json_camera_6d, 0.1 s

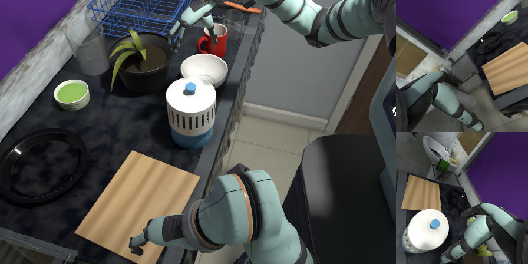R -7 -205 787, 1 64 77, -94 26 -20, 81, tips 13 -11 103, 18 87 105, 3 89 105. L -42 181 529, 1 62 78, 100 4 -4, 81, tips 13 10 103, 18 -89 104, 3 -89 105. Base. Camera 768, 0 -62 -78
{"right": {"position": [-0.007, -0.205, 0.787], "rotation": [0.330, 0.726, -0.604, -0.944, 0.262, -0.200], "gripper": 0.081, "thumb": [0.013, -0.011, 0.103], "index": [0.018, 0.087, 0.105], "middle": [0.003, 0.089, 0.105]}, "left": {"position": [-0.042, 0.181, 0.529], "rotation": [0.052, -0.782, 0.622, 0.999, 0.036, -0.038], "gripper": 0.081, "thumb": [0.013, 0.010, 0.103], "index": [0.018, -0.089, 0.104], "middle": [0.003, -0.089, 0.105]}, "base": [0.000, 0.000, 0.000]}

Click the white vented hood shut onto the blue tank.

{"right": {"position": [-0.007, -0.206, 0.787], "rotation": [0.330, 0.726, -0.604, -0.944, 0.262, -0.200], "gripper": 0.081, "thumb": [0.013, -0.010, 0.103], "index": [0.018, 0.089, 0.104], "middle": [0.004, 0.089, 0.106]}, "left": {"position": [-0.042, 0.181, 0.529], "rotation": [0.052, -0.782, 0.622, 0.999, 0.036, -0.038], "gripper": 0.081, "thumb": [0.013, 0.010, 0.103], "index": [0.018, -0.089, 0.104], "middle": [0.003, -0.089, 0.105]}, "base": [0.000, 0.000, 0.000]}
